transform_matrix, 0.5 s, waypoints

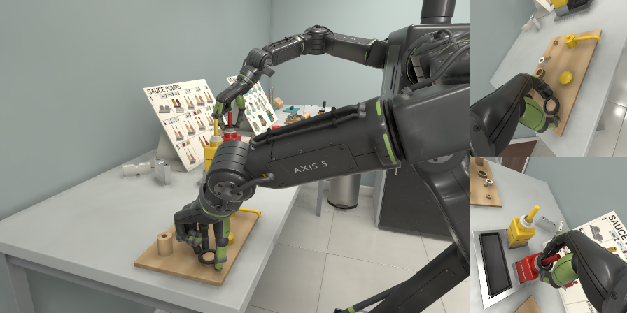R 538 -65 154, 1 0 -100, 77 64 1, 34, tips 15 22 124, 24 71 125, 6 70 125, -10 42 56, -22 42 51. L 419 433 27, 0 0 -100, -76 65 0, 47, tips 15 -17 124, 24 -79 126, 6 -78 125, -10 -40 66, -22 -39 59. Base. Camera 232 896 372, 27 -91 -31, -96 -29 0
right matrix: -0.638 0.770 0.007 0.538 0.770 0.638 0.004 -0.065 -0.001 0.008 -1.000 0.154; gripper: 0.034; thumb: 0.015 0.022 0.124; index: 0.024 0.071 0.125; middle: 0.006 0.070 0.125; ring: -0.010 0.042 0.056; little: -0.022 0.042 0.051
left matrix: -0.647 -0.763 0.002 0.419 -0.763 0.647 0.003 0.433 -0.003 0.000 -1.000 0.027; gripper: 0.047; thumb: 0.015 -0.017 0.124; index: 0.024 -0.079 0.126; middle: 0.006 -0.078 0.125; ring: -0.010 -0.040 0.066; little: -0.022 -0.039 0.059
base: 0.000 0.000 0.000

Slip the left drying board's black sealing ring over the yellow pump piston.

right matrix: -0.638 0.770 0.007 0.538 0.770 0.638 0.004 -0.064 -0.001 0.008 -1.000 0.149; gripper: 0.019; thumb: 0.016 0.031 0.122; index: 0.024 0.066 0.124; middle: 0.006 0.067 0.123; ring: -0.011 0.042 0.056; little: -0.021 0.042 0.052
left matrix: -0.647 -0.763 0.002 0.419 -0.762 0.647 0.002 0.432 -0.003 0.000 -1.000 0.027; gripper: 0.036; thumb: 0.015 -0.022 0.124; index: 0.024 -0.071 0.126; middle: 0.006 -0.071 0.125; ring: -0.010 -0.040 0.067; little: -0.021 -0.040 0.060
